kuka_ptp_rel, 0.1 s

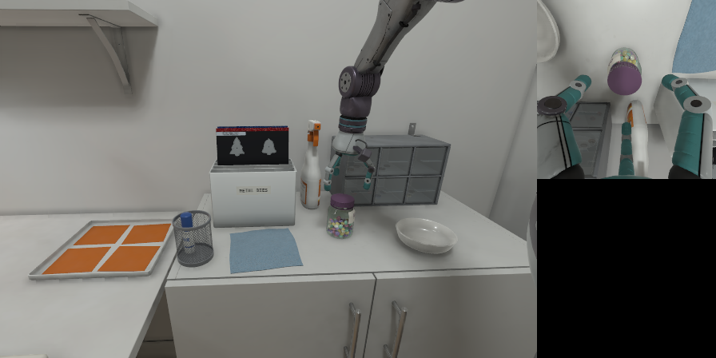R joints 31 63 77 35 -48, 463 -239 148, 8 -5 -100, 95 31 6, 94, tips 0 -54 123, 47 27 124, -47 27 123. Torso joints 791. Camera 180 345 383, 63 -69 -35, -74 -67 0

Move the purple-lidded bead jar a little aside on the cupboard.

PTP_REL {A1 -0.05, A2 1.37, A3 -0.34, A4 -1.02, A5 0.05}
GRIP(93.6)
SET_thumb({thumb_x 0.0, thumb_y 1.1, thumb_z 0.1})
SET_index({index_x -1.3, index_y -1.3, index_z 0.1})
SET_middle({middle_x 1.0, middle_y -0.7, middle_z 0.1})
